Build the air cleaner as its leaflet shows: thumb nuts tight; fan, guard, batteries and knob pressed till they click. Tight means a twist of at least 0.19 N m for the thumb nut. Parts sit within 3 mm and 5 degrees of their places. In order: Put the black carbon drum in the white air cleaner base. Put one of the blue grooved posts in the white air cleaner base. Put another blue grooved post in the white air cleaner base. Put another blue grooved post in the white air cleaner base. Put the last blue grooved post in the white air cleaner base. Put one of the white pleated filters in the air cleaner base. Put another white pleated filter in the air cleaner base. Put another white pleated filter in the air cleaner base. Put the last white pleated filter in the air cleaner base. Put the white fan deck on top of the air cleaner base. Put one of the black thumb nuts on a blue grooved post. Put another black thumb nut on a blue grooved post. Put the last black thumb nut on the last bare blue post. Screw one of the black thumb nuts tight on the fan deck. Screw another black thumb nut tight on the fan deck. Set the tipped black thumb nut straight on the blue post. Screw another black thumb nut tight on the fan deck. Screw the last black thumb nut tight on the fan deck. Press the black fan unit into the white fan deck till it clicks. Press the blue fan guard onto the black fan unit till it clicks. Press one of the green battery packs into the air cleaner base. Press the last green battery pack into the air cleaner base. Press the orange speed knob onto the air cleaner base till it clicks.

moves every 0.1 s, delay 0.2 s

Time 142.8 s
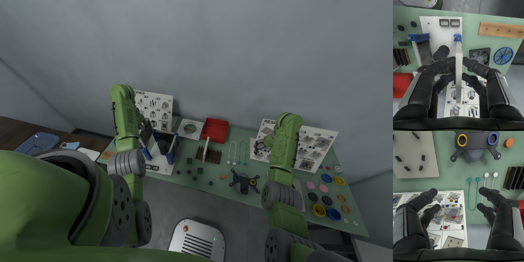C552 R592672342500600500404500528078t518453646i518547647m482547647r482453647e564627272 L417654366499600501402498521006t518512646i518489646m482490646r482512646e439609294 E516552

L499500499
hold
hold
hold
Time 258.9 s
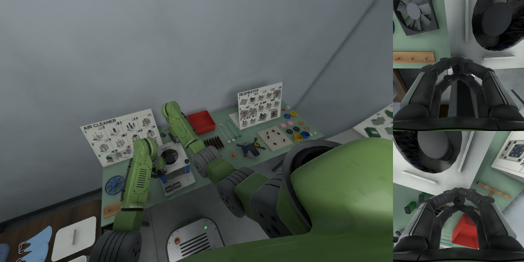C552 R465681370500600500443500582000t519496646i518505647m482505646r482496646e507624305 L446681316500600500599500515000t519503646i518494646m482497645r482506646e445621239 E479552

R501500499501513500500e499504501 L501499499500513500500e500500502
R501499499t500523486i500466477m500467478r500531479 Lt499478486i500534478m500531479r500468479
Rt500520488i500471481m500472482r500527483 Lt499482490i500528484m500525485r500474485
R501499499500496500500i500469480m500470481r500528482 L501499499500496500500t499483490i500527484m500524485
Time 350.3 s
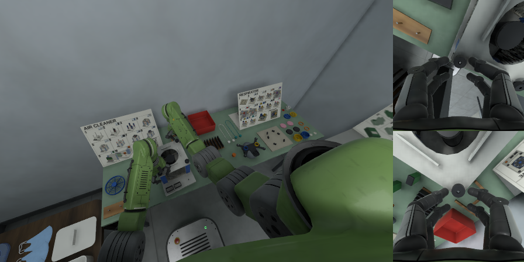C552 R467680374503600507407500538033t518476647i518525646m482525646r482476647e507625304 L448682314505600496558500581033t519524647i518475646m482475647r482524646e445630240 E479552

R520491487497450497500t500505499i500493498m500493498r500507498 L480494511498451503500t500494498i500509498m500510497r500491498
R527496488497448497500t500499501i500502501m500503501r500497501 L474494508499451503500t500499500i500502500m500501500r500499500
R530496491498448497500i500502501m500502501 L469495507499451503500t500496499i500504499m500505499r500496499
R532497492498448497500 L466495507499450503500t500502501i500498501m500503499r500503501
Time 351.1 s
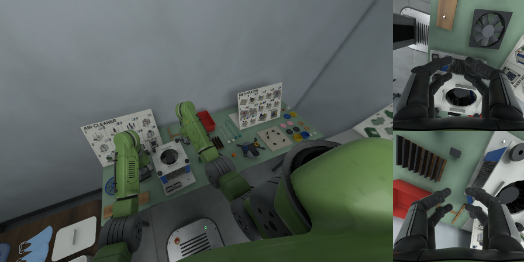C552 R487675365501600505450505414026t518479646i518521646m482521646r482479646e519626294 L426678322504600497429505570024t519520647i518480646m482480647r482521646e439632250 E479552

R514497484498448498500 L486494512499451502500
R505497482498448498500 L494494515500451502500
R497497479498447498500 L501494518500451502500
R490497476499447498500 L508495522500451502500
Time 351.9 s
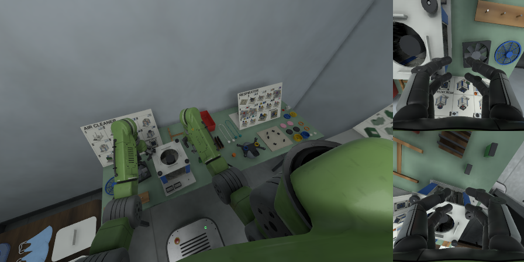C552 R488672349501600502583501444026t518479646i518521646m482521646r482479646e524621281 L424674338502600498419500441025t519521647i518480646m482479646r482521646e437632265 E479552

R486497475499448500500 L513494523501451501500e504491520
R492498477498448500500 L508495521501451501500
R497500479498449500500e504501490 L502498517501452501500e500497510
R501506483499456500500 L498503514501459501500
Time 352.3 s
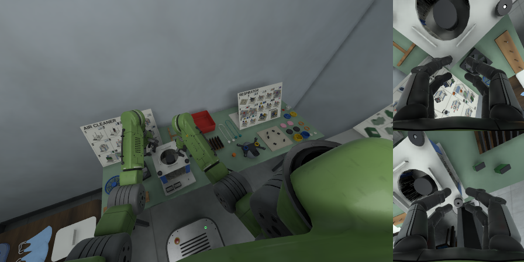C552 R482671338500600501597499525026t518479646i518521646m482521646r482479646e525618275 L430671349500600499486499401025t519521647i518480646m482479646r482521646e438628274 E479552

R503512488499467500500 L497510509501469500500
R503511493499480500500 L497508505501481500500
R502506496499490500500 L498505501501491500500
R501502497500496500500 L499501500501497500500
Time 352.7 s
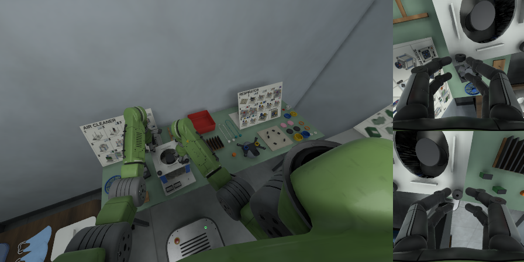C552 R482674334500600500579500561026t518479646i518521646m482521646r482479646e527618271 L429674352500600499523499403025t519521647i518480646m482479646r482521646e438627278 E479552

Re499506501 L500500499501499500500e499499500
hold
hold
hold
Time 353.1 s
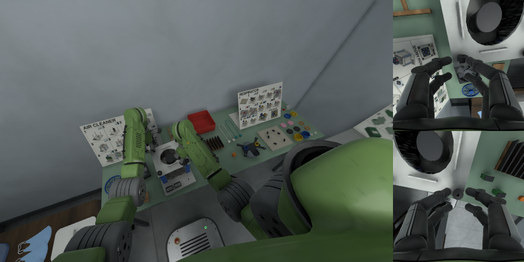C552 R482674334500600500577500564026t518479646i518521646m482521646r482479646e527620271 L428674353500600500526500404025t519521647i518480646m482479646r482521646e438627277 E479552

L506500498500502501500t500503500i500497500m500497500r500503500
L511500498499503502500t500507500i500492500m500493500r500507500
L515500498499504502500i500493500
L515499498500504502500t500504500
L513500498500504502500
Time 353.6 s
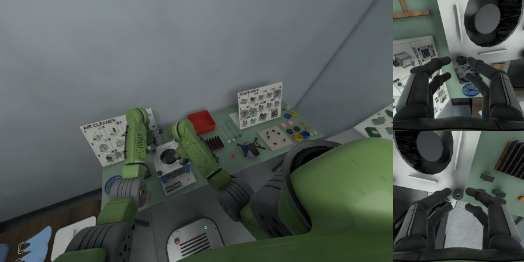C552 R482675334500600500577500564026t518479646i518521646m482521646r482479646e527620271 L431675353498600499524500403034t519525647i518475646m482475646r482525646e440627277 E479552

L512500498500503502500
L508499499
L504499499500501501500
hold
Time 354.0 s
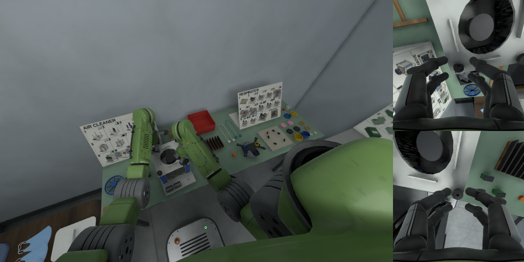C552 R482674334500600500577500564026t518479646i518521646m482521646r482479646e527620271 L437675352495600499519500402039t519528647i518472647m482472646r482528646e442628277 E479552

hold
R500499499
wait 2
L500503499
L500507499
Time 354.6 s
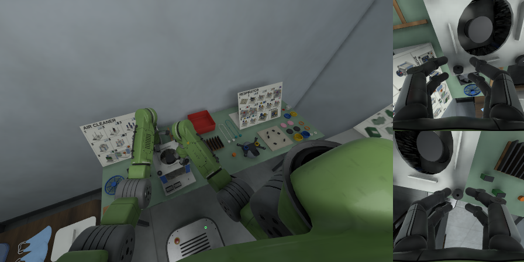C552 R482674334500600500577500564026t518479646i518521646m482521646r482479646e527620271 L437675352495600499518500402039t519528647i518472647m482472646r482528646e443627277 E479552

L500510499
L500510499500499500500
L500509498
L500508498
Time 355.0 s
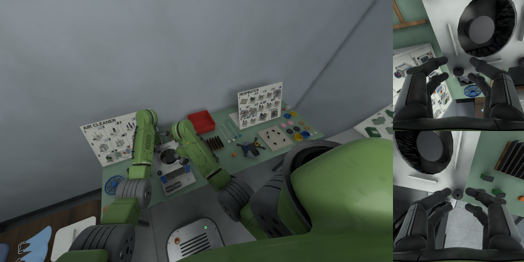C552 R482674334500600500577500564026t518479646i518521646m482521646r482479646e527620271 L437678352495600499518500402039t519528647i518472647m482472646r482528646e443628277 E479552

hold
L500501499
hold
hold
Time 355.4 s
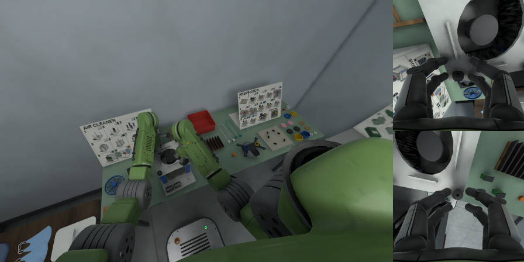C552 R482674334500600500577500564026t518479646i518521646m482521646r482479646e527620271 L437681352495600499519500402039t519528647i518472647m482472646r482528646e443629276 E479552

Lt500497500i500503500m500502500r500498500
Lt500491500i500508500m500508500r500492500
Lt500497499i500504499m500504499r500496499
Lt500487496i500520494m500520494r500480494
Lt500496500i500503500m500503500r500497500
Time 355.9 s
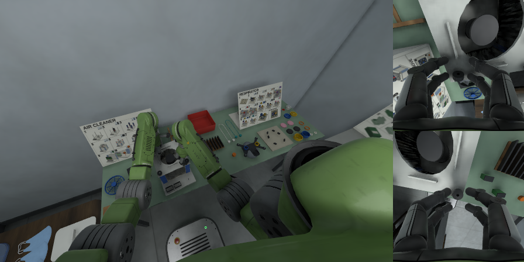C552 R482674334500600500577500564026t518479646i518521646m482521646r482479646e527620271 L437681352495600499519500402028t519522646i518477646m482477646r482523646e443629276 E479552

Li500501502m500497502r500499502
Lt500498499i500505499m500508498r500491498
Lt500483492i500525488m500528488r500473488
Lt500477489i500533482m500536482r500466482
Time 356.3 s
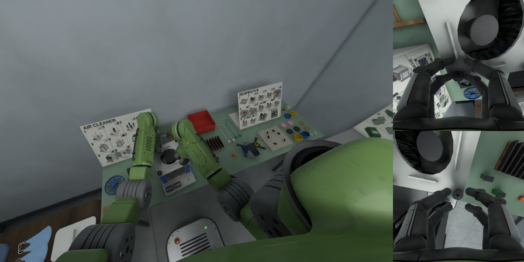C552 R482674334500600500577500564026t518479646i518521646m482521646r482479646e527620271 L437681352495600499519500402018t519517646i518483646m482480646r482519646e443629276 E479552

Lt500487494i500522489m500529486r500471486
Lt500514507i500487506m500499502r500501502
Li500488506
Li500488505
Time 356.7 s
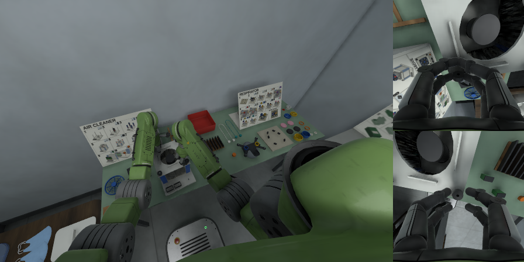C552 R483675334500600500577500564026t518479646i518521646m482521646r482479646e527620270 L437681352495600499519501402000t519506642i518494642m482483646r482517646e443629276 E479552

Li500494501
Li500498500r500499499
L500498500
L500495499m500502500
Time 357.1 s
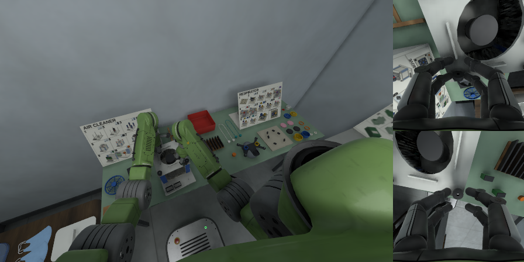C552 R482674334500600500577500564026t518479646i518521646m482521646r482479646e527620271 L437681352495600499519500402018t519517647i518482647m482481647r482518648e443629276 E479552

L500489499m500502499r500498499
L500484498
L500481498m500503499
L500482499
